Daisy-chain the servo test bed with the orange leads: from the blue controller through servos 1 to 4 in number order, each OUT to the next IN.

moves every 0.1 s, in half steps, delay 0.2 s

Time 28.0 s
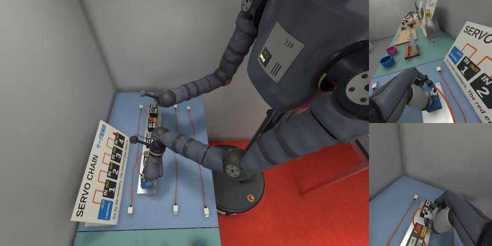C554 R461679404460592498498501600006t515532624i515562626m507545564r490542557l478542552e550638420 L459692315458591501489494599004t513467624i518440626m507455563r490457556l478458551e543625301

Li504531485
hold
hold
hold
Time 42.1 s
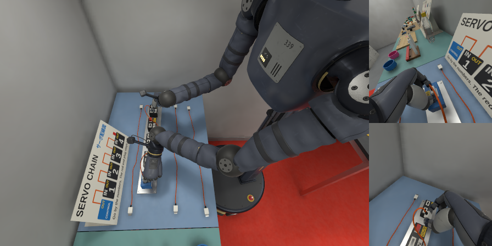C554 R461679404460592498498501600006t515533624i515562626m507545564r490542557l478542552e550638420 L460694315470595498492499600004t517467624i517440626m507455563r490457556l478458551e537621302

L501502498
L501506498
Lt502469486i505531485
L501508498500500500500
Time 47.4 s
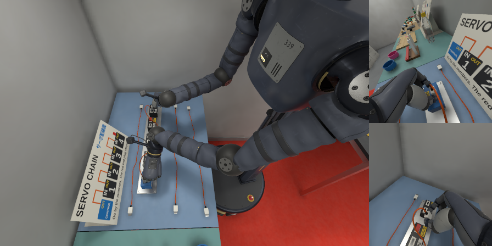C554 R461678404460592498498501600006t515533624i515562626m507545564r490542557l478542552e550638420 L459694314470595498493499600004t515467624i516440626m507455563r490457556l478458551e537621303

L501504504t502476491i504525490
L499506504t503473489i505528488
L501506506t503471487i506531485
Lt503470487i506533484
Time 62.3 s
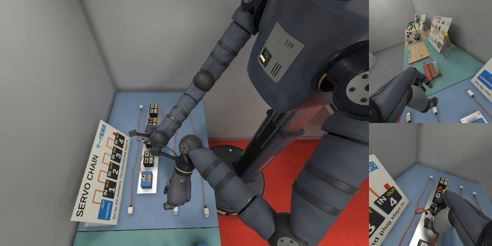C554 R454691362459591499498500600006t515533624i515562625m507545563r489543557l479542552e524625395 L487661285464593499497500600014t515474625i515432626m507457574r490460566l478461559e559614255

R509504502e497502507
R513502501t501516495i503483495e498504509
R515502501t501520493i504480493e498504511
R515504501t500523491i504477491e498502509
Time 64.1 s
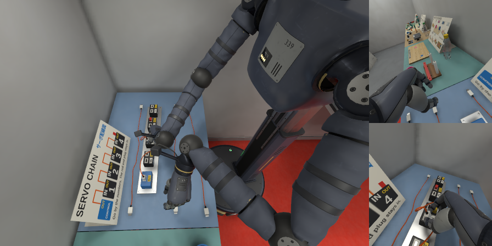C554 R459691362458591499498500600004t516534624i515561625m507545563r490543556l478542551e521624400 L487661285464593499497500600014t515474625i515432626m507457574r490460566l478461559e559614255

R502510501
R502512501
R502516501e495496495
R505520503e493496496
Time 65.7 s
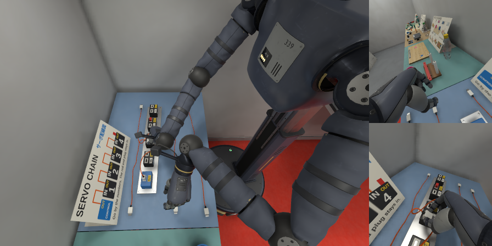C554 R459694362459591499498500600005t517534624i515561625m507545563r490543556l478542551e519622399 L487661285464593499497500600014t515474625i515432626m507457574r490460566l478461559e559614255

R502470508505482495500
R503456512507474494500t501522492i504477491r500500499
R506450515508468492500t501517494i503481493 Li500499500
R506452517508466492500t501520493i504478492
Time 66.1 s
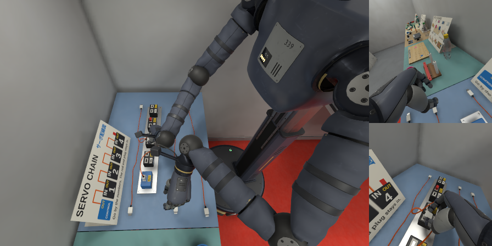C554 R460689363462592498489498599005t516534624i515561625m507545563r490543556l478542551e517623407 L486661285464593499497500600016t515475625i515432626m507457574r490460566l478461559e559614255

R506458519508466492500t502523491i505475490
R509464521510464491500t502527489i505473488e481484560
R509468521510464491500t503530487i506471486e481480558
R509470522510466489500e484480555
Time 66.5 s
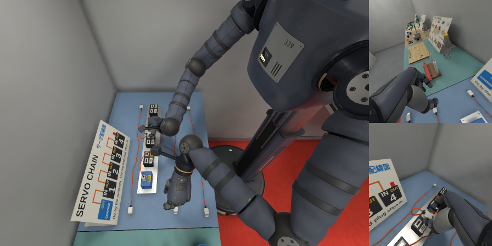C554 R462679367469595495463493593005t516533624i515561625m507545562r490543556l478542551e514621420 L487661285464593499497500600017t515476625i515431626m507457574r490460566l478461559e559614255

R509468522508466490500t503526489i505474488
R509468521508466492500t502518494i503481493
R509468521508466492500t501513496i502487496
R509468521510466491500
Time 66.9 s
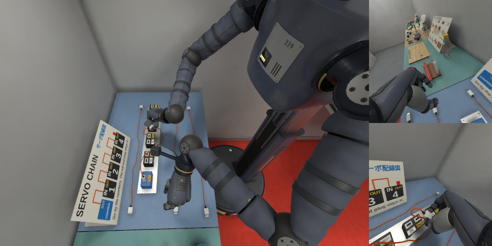C554 R464673371476597494442490581005t516533624i515561625m507545562r490543556l478542551e511617430 L487661285464593499497500600017t515476625i515431626m507457574r490460566l478461559e559614255

R509470522510466491500t501514496i502486495
R507468521508466492500e487464550
R509470521508466492500
R508476515506474492500
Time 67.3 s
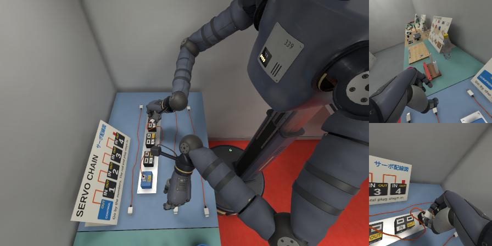C554 R466666376483599496422489561006t516532624i515561626m507545562r490543556l478542551e509612441 L487661285464593499497500600017t515476625i515431626m507457574r490460566l478461559e559614255

R505484511505484495500
R501492504501492498500
L500500500
hold
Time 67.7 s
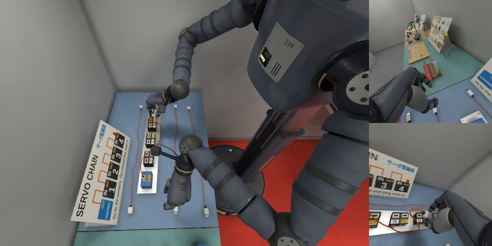C554 R468661380489599499410491543006t516532624i515561625m507545562r490543556l478542551e508605449 L487661285464593499497500600017t515476625i515431626m507457574r490460566l478461559e559614255

hold
Re510512500
Re533536499
Re548552495
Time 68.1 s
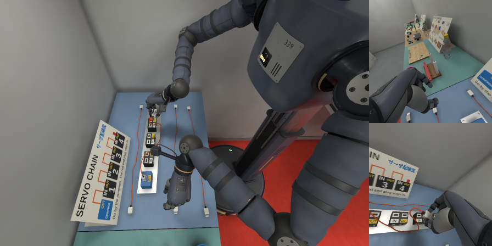C554 R468661379489599498410491543006t516532624i515561625m507545562r490543556l478542551e509606449 L486661285464593499497500600017t515476625i515431626m507457574r490460566l478461559e559614255

Re555556489
Rt502516495i503485495e558556484
Rt501515495i502487495e559554480
Rt502518494i503484494e562552473
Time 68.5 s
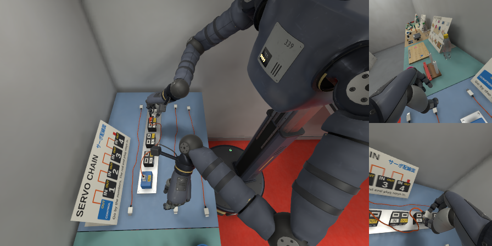C554 R468661379490599498410492543006t516532624i515561625m507545562r490543556l478542551e517615448 L487661285464593499497500600017t515476625i515431626m507457574r490460566l478461559e559614255

Rt502516495i502485495e564550467
Rt502517494i503483494e565546460
Rt502520493i503480493e565542454
Rt502523491i504477491e566538448
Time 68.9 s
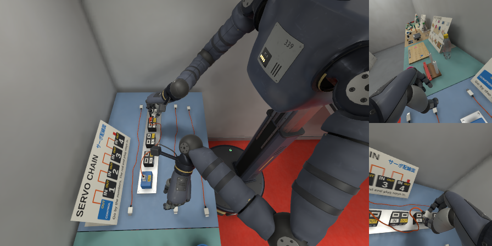C554 R468661379490599498410492543006t517533624i516561625m507545562r490543556l478542551e534629440 L487661285464593499497500600017t515476625i515431626m507457574r490460566l478461559e559614255

Rt503526489i505475489e566534441
Rt502524490i504476490e566528438
Rt502525490i505475489e543516457
Rt502528488i504471486
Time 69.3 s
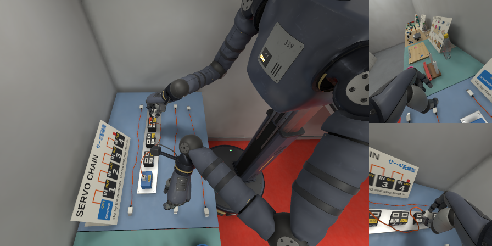C554 R468661379490599498410492543005t517533624i515561625m507545562r490543556l478542551e545635431 L487661285464593499497500600017t515476625i515431626m507457574r490460566l478461559e559614255

Rt505524490i497473487
Rt507517494i502481493
Rt506513496i502486495
Rt503513496
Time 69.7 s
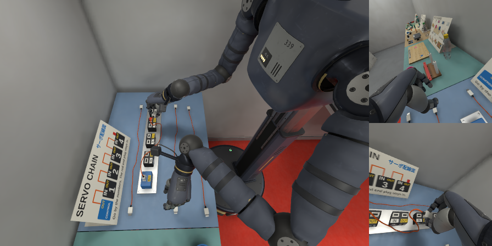C554 R468661379490599498410491543005t515534624i516561626m507545562r490543556l478542551e551637425 L487661285464593499497500600017t515476625i515431626m507457574r490460566l478461559e559614255

Ri501486495
hold
R504504507502498500500
R509514521503490497500
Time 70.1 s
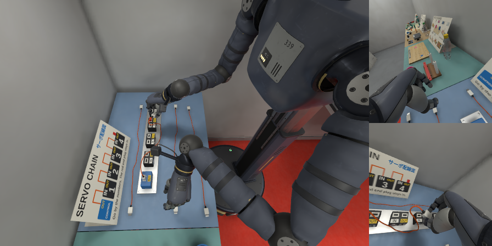C554 R468661379489599498410491543006t519533624i516561625m507545562r490543556l478542551e550637425 L487661285464593499497500600017t515476625i515431626m507457574r490460566l478461559e559614255

R518528535505482495500
R524538550505476495500
R528544557507472494500t499514496
R530546559506470492500
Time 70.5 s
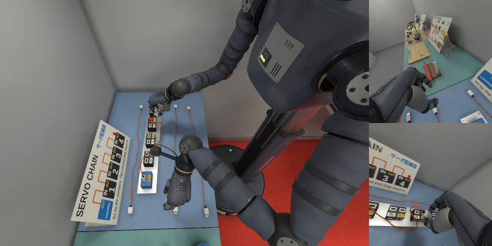C554 R472666387493600501405493532006t519533624i515561625m507545562r490543556l478542551e555636436 L487661285464593499497500600017t515476625i515431626m507457574r490460566l478461559e559614255

R528548557506470492500
R527556555507472494500
R523566548507476494500
R518576535505482495500
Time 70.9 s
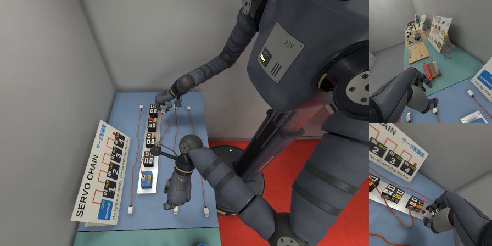C554 R477676398497600505401496512006t518533624i515561625m507545562r490543556l478542551e560632449 L487661285464593499497500600017t515476625i515431626m507457574r490460566l478461559e559614255

R512574524503486495500t500515495i503485495
R507556513501492498500
R504534507502496500500t500519493i503482493e499498504
R502514501
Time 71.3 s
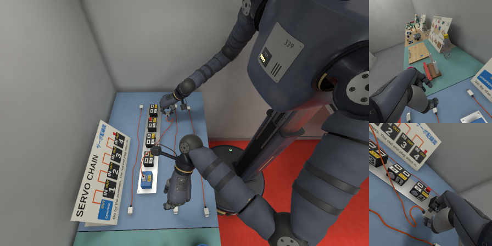C554 R481692405500600508400500499006t518533624i516561625m507545562r490543556l478542551e563628457 L487661285464593499497500600017t515476625i515431626m507457574r490460566l478461559e559614255

Rt499514495i501486495
hold
Rt500513496
hold
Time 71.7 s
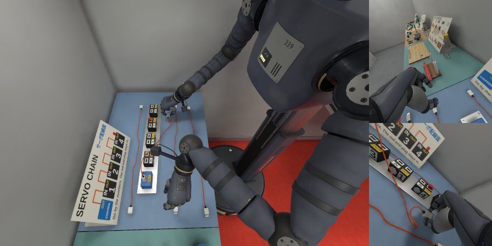C554 R481695406500600509400500497005t517533624i515561625m507545562r490543556l478542551e563628458 L487661285464593499497500600017t515476625i515431626m507457574r490460566l478461559e559614255

hold
hold
R500510500
R500520498t501511497i502489497
R500524498498500500500t500509497i501491497
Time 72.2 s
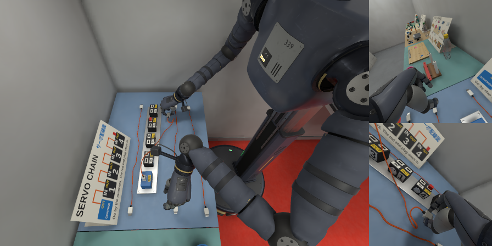C554 R481695406500600509400500498006t517533624i515561625m507545562r490543556l478542551e563628457 L487661285464593499497500600017t515476625i515431626m507457574r490460566l478461559e559614255

R501526498t500507498i501492498
R501528498t500506498i501493498m500500501r500500501l500500501
R500528498t500506499i501494499m500500502
R500526498t500505499m500500503r500499502l501499502
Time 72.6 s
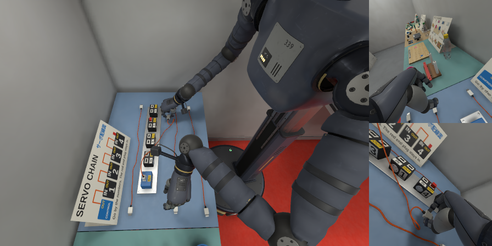C554 R481701405500600508400500498006t517532624i515562626m507545562r490543556l478542551e563630455 L487661285464593499497500600017t515476625i515431626m507457574r490460566l478461559e559614255

R500526498i501495499r500499502
R500520500m500499502r500499502l501499502
R500512500m500499502r500499502
Rt500504499
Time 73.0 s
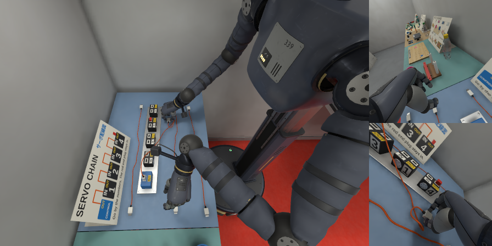C554 R481707405500600508400500498007t517532624i516562626m507545565r490542558l479541553e563631452 L487661285464593499497500600017t515476625i515431626m507457574r490460566l478461559e559614255

Rm500500502l500500501
Rr500500501
hold
hold
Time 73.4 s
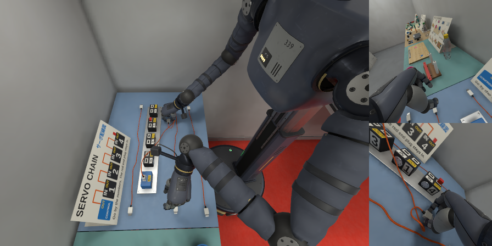C554 R481707405499600508400500498006t517532624i516562626m507544567r490541560l478540554e563631452 L487661285464593499497500600017t515476625i515431626m507457574r490460566l478461559e559614255

Rt500504499i500496499
Rt500501500i500499500
Rt500499500i500501500
Rt500498500i500502500
Rt500496500i500503500
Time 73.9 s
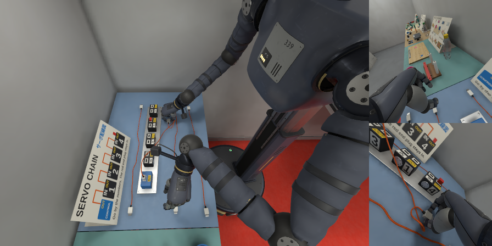C554 R481707405499600508400500498007t517531625i515563626m507544568r490541560l478540554e563631452 L487661285464593499497500600017t515476625i515431626m507457574r490460566l478461559e559614255

Rt500495500i500504500
Rt500494500i500506500m500500502r500500502l500500502
Rt499496500i500504499m500499503r500498503l501498503
Rt499498500m499500505r500498503l501499504
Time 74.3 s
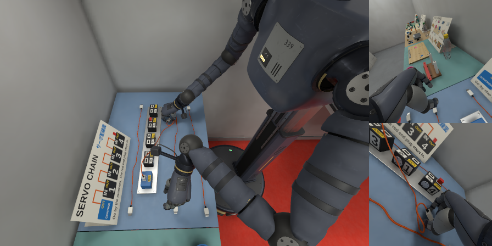C554 R481707405500600508400500498015t516526625i516567626m507544568r490541561l478540555e563631452 L487661285464593499497500600017t515476625i515431626m507457574r490460566l478461559e559614255

Rm499499503r500499503l501499503
Rm500500502
Rm500500502r500500502l500500501
R500496502l500500501
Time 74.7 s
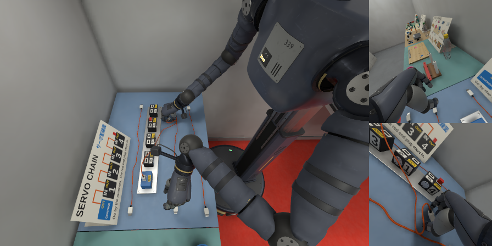C554 R481707405500600508400500498017t516524625i516569625m506543573r490540565l479539559e563631452 L487661285464593499497500600017t515476625i515431626m507457574r490460566l478461559e559614255

R500482502r500500501
R500466502
R501456504
R501458506
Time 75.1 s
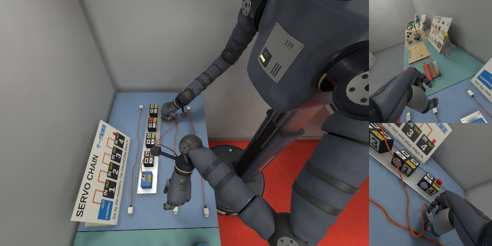C554 R481705405500600508400500498018t516524625i516570625m506543574r490540566l479539560e563631453 L487661285464593499497500600017t515476625i515431626m507457574r490460566l478461559e559614255

R501476504500500498500
hold
hold
R500476498504504501500t499503500i499497500e494498501
